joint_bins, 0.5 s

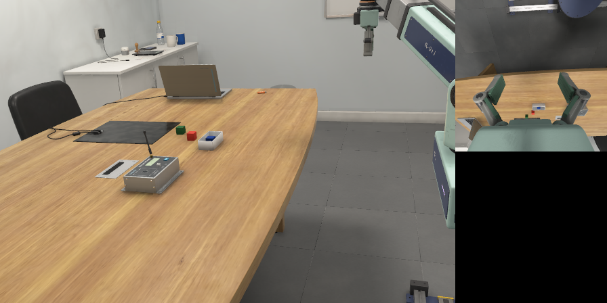R joints 58 115 73 51 0 -115 -58, 328 -453 311, 0 0 -100, 0 100 0, 96. Torso joints 555. Base. Camera 276 1104 551, 31 -89 -34, -95 -31 -7

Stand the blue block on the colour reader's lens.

98 111 142 142 128 144 158 207 128 128 128 128
